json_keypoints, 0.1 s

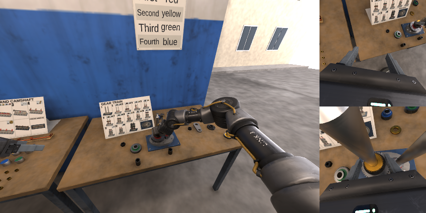R 729 -121 900, 70 12 -70, 17 -99 0, 67. L 509 412 1116, 59 -26 -77, -40 -92 0, 80. Base. Head -11 30. Camera 139 -18 1449, 85 -17 -50, -20 -98 0
{"right": {"points": [644.8, -135.5, 984.5, 721.4, -78.1, 900.0, 736.0, -164.0, 899.8]}, "left": {"points": [438.9, 443.4, 1207.8, 489.2, 366.6, 1115.8, 529.3, 458.2, 1115.6]}, "base": [0.0, 0.0, 0.000], "head": [-0.199, 0.522]}

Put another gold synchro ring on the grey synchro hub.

{"right": {"points": [642.9, -135.4, 984.9, 719.4, -78.1, 900.3, 734.1, -164.0, 900.3]}, "left": {"points": [438.7, 443.4, 1207.8, 489.1, 366.6, 1115.8, 529.2, 458.2, 1115.7]}}
